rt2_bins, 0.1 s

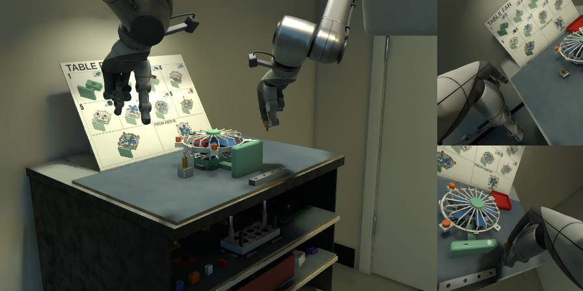R 502 -97 120, 1 0 -100, 88 -48 1, 1, tips 18 38 122, 19 63 124, 7 48 68, -11 46 60. L 525 249 192, 0 0 -100, -100 0 0, 73, tips 9 10 133, 17 -112 134, 7 -47 81, -11 -44 72. Camera -245 675 346, 75 -62 -25, -64 -77 -2

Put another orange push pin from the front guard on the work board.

0 122 128 115 128 127 132 255 128 128 128 128 128 128 128 128 128 128 128 128 128 128 128 128 128 128 75 128 128 128 128 128 128 128 128 128 128 128 128
